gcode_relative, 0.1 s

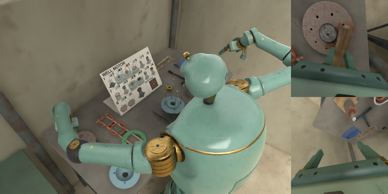R 342 -610 299, 55 -27 -79, 44 90 0, 110. L 608 407 47, 1 0 -100, 36 93 1, 29. Base. Camera -131 476 952, 55 -45 -70, -65 -76 -1

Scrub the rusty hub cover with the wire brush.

T2 G91 G1 X-14.1 Y5.1 Z0.0 A-0.4 B0.4 C0.4 S1.0
